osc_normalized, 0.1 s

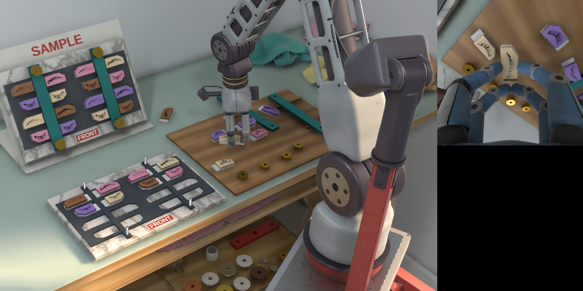R 643 -226 72, -11 -5 -99, 45 -89 0, 19, tips 19 -17 146, 18 18 146, -18 9 143, -18 -6 143. Base. Camera 94 1056 1051, 34 -73 -59, -89 -46 5

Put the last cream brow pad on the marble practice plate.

[0.060, 0.154, 0.016, -0.001, -0.007, 0.070, 0.93, 0.000, 0.000, 0.000, 0.000, 0.000, 0.000, 0.000, 0.000, 0.000, 0.000, 0.000, 0.000, 0.000, 0.000, 0.000]
